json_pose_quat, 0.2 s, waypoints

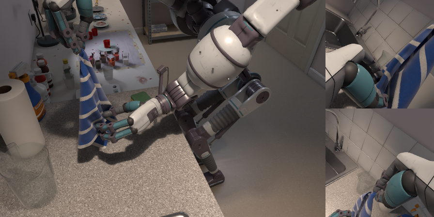R 675 485 534, -1 13 -99, 93 37 4, 0, tips 20 51 152, 31 65 155, 6 59 151. L 639 489 282, 90 -35 -26, -37 -93 -2, 43, tips 22 -24 153, 30 -88 155, 6 -88 154. Camera 650 1127 832, -22 -75 -63, -96 28 1
{"right": {"position": [0.675, 0.485, 0.534], "rotation": [0.040, -0.559, -0.826, -0.050], "gripper": 0.000, "thumb": [0.020, 0.051, 0.152], "index": [0.031, 0.065, 0.155], "middle": [0.006, 0.059, 0.151]}, "left": {"position": [0.639, 0.489, 0.282], "rotation": [0.107, 0.780, -0.155, 0.597], "gripper": 0.043, "thumb": [0.022, -0.024, 0.153], "index": [0.030, -0.088, 0.155], "middle": [0.006, -0.088, 0.154]}}

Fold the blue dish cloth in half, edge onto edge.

{"right": {"position": [0.675, 0.486, 0.534], "thumb": [0.025, 0.081, 0.139], "index": [0.028, 0.042, 0.144], "middle": [0.007, 0.054, 0.149]}, "left": {"position": [0.638, 0.486, 0.282], "rotation": [0.108, 0.780, -0.156, 0.597], "gripper": 0.036, "thumb": [0.022, -0.028, 0.153], "index": [0.030, -0.083, 0.155], "middle": [0.006, -0.083, 0.154]}}
